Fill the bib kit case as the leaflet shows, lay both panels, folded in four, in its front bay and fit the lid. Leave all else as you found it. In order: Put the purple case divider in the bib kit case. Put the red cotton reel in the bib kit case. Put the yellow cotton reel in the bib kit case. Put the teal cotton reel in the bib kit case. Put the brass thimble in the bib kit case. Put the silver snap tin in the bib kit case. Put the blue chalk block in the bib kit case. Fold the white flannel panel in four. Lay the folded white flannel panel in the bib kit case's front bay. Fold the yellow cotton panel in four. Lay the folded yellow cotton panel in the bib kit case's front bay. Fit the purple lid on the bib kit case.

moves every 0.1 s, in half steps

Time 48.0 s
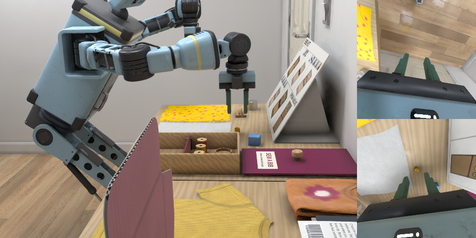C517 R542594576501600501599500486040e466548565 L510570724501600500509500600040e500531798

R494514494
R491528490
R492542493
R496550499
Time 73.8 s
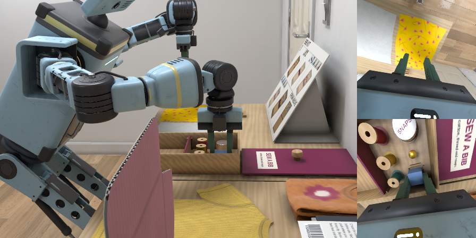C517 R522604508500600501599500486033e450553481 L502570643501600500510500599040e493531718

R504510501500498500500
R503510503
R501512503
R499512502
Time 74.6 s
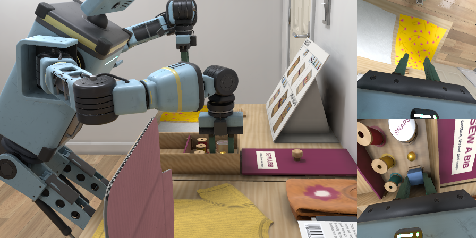C517 R522607508501600501599500487033e450554481 L502570643501600500510500599040e493531718

hold
hold
hold
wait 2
R502502501500500500514 L502506488500514500504
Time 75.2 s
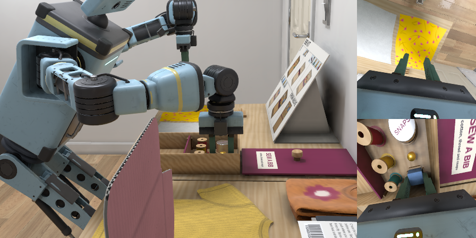C517 R522607508500600501599500487033e450554481 L502570642501600500511500599041e493531718

R502498501500500500506 L504510478500530500500
R500484500 L506512472500536500500
R501462498 L505510474500536500500
R501438498 L504510476500536500500
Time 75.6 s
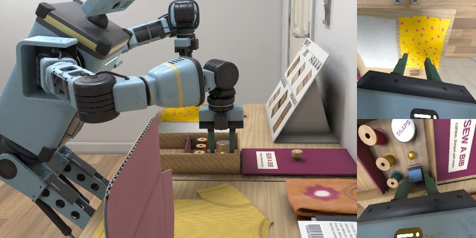C517 R522601508500600501599500487039e450553481 L503573637501600500537500593044e496533713

R498426506500500500505 L505510474500536500500
R489438532500502500500 L506512472500536500500
R478460562 L504514472500536500500
R469478582499502502500 L503512473500536500500
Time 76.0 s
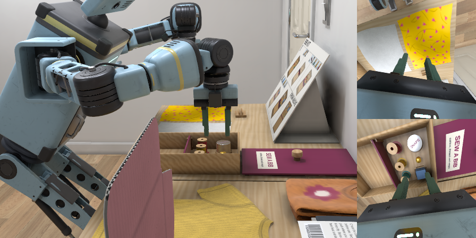C517 R519590517501600501599499486044e452549481 L504575631501600500561500579044e498536707

R464488591500504500500 L503512473500536500500e509502480
R458492593500504500500 L506512472500534500500
R457492593500504500500e521490514 L506512472500534500500
R458492595 L506512472498536499500
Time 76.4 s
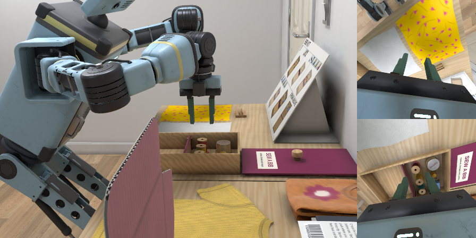C517 R510588538501600500598499483044e455548484 L505578625500600500580500560044e500537701

R462490597501504503500 L506512472498536499500
R462490595 L503510473500536500500
R462492588502504501500 L503510473500536500500
R468496580 L503510473500536500500
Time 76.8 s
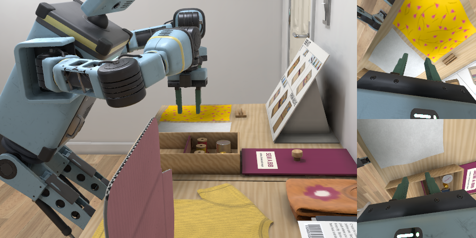C517 R502586558501600501598500480044e464547491 L506580619500600499593500536044e502539696

R475502565500502500500 L501512473500536500500
R487516542 L503512473500534500500
R495526520 L503512473501534498500
R498520506e500502500 L505512474501536498500
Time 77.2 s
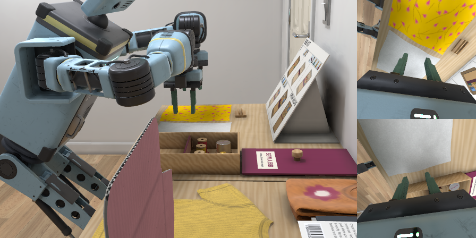C517 R499589566500600500598500480044e469548496 L507583613500600500600500510044e504541690

L505512474498536499500
L505516474498536499500
L502522475500534500500
L502528482500524500500e502510482
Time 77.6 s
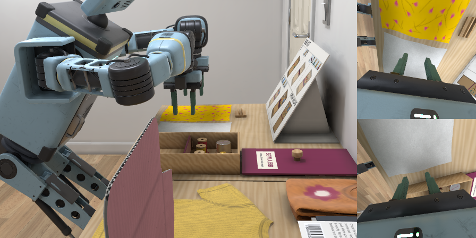C517 R499590566500600501598500480044e469547496 L508587608500600499599500484044e504543684

L501530490500512500500e501510496
L501520498
hold
hold
hold
